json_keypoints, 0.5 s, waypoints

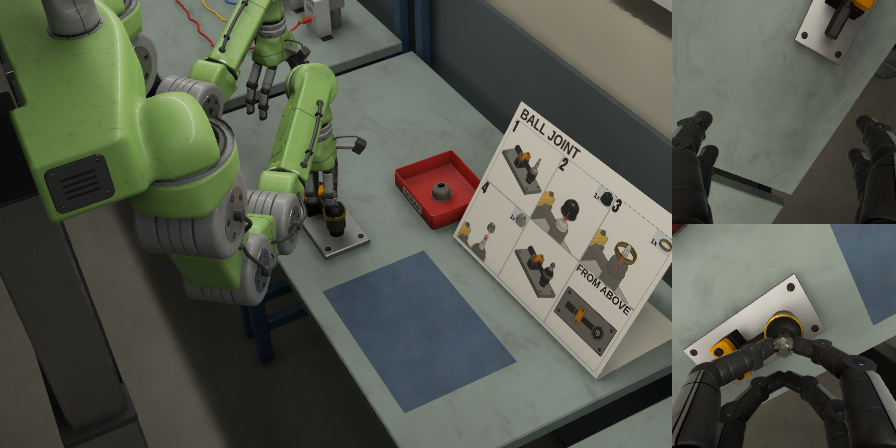R 409 215 110, 0 0 -100, -51 -86 0, 10, tips 18 -13 145, 18 13 145, -18 4 145, -18 -5 146. L 442 480 181, 0 0 -100, -91 -42 0, 126, tips 18 74 146, 18 -74 146, -18 -74 147, -18 74 147. Base. Camera -70 -1061 1260, 27 69 -67, 90 -43 -8
{"right": {"points": [409.7, 214.8, 229.9, 417.0, 227.7, 109.8, 401.5, 201.9, 109.9], "thumb": [18.2, -12.8, 144.9], "index": [18.4, 13.3, 145.1], "middle": [-18.4, 4.3, 145.3], "ring": [-18.4, -4.7, 145.6]}, "left": {"points": [442.2, 479.5, 301.0, 376.0, 449.0, 180.9, 508.7, 510.2, 181.1], "thumb": [18.0, 74.1, 146.5], "index": [18.4, -74.3, 146.5], "middle": [-18.4, -73.8, 146.8], "ring": [-18.4, 73.8, 146.6]}, "base": [0.0, 0.0, 0.000]}

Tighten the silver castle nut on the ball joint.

{"right": {"points": [414.0, 219.9, 231.9, 420.9, 226.1, 111.8, 406.3, 212.5, 111.9], "thumb": [18.5, 15.4, 127.8], "index": [19.4, -27.7, 117.0], "middle": [-18.4, -36.5, 112.5], "ring": [-18.4, 36.1, 112.5]}, "left": {"points": [442.5, 480.6, 300.5, 376.3, 449.4, 180.6, 508.4, 511.7, 180.3], "thumb": [18.1, 74.0, 146.5], "index": [18.4, -73.8, 146.6], "middle": [-18.4, -73.1, 146.9], "ring": [-18.4, 73.7, 146.7]}, "base": [0.7, 0.1, 0.001]}
